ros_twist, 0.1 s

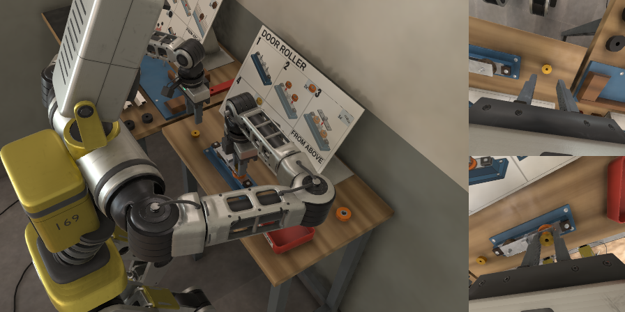R 375 -16 64, 0 1 -100, -21 -98 -1, 24. L 366 202 87, 0 0 -100, 3 100 0, 38. Base. Camera -83 -646 970, 38 55 -74, 83 -56 1

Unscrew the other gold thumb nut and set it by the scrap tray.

right_twist: {linear: {x: 0.000, y: 0.000, z: 0.000}, angular: {x: 0.00, y: 0.00, z: 1.80}}
right_gripper: {position: 0.019}
left_twist: {linear: {x: 0.000, y: 0.000, z: 0.000}, angular: {x: 0.00, y: 0.00, z: 0.00}}
left_gripper: {position: 0.038}
cmd_vel: {linear: {x: 0.000, y: 0.000}, angular: {z: 0.00}}
